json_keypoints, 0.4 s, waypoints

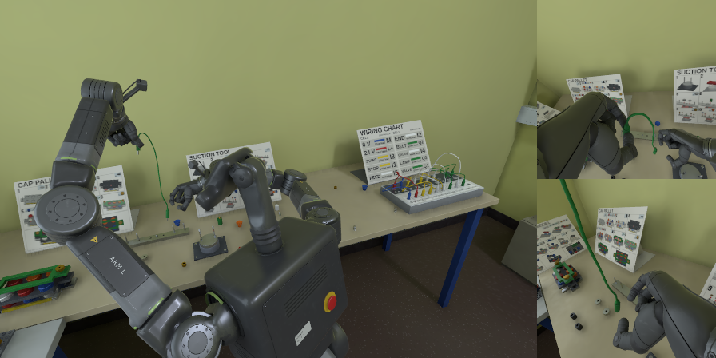R 587 -7 971, -1 74 -67, 100 1 -1, 18, tips 17 24 106, 17 69 108, 7 44 68, -10 40 60, -22 40 54. L 588 50 1231, 0 -32 -95, -100 0 0, 2, tips 19 -34 107, 19 -56 109, 6 -45 63, -10 -43 56, -22 -42 51. Base. Camera -259 314 1496, 64 -62 -46, -72 -69 -6
{"right": {"points": [588.8, -95.8, 1052.1, 568.0, -7.1, 971.7, 606.1, -6.7, 971.3], "thumb": [16.8, 23.6, 106.3], "index": [17.0, 69.2, 107.6], "middle": [6.7, 44.2, 68.4], "ring": [-10.0, 40.2, 60.4], "little": [-22.0, 39.7, 54.3]}, "left": {"points": [588.2, 87.8, 1344.7, 577.2, 49.9, 1230.9, 599.0, 49.9, 1230.9], "thumb": [18.5, -33.5, 106.8], "index": [18.5, -55.9, 108.6], "middle": [6.4, -44.7, 62.8], "ring": [-10.0, -42.9, 56.0], "little": [-21.9, -41.8, 51.1]}, "base": [0.0, 0.0, 0.000]}

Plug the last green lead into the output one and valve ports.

{"right": {"points": [589.8, -96.7, 1052.9, 568.5, -8.0, 972.5, 607.5, -7.6, 972.1], "thumb": [16.6, 22.9, 106.3], "index": [16.4, 69.9, 107.5], "middle": [5.7, 43.7, 73.5], "ring": [-10.1, 40.3, 63.4], "little": [-20.9, 38.7, 59.1]}, "left": {"points": [588.3, 86.6, 1344.7, 577.8, 48.8, 1230.9, 598.4, 48.7, 1230.9], "thumb": [18.9, -37.8, 104.4], "index": [19.7, -49.9, 105.5], "middle": [6.4, -44.6, 62.6], "ring": [-9.9, -42.5, 56.0], "little": [-21.1, -40.7, 52.3]}, "base": [-0.1, -0.3, 0.000]}
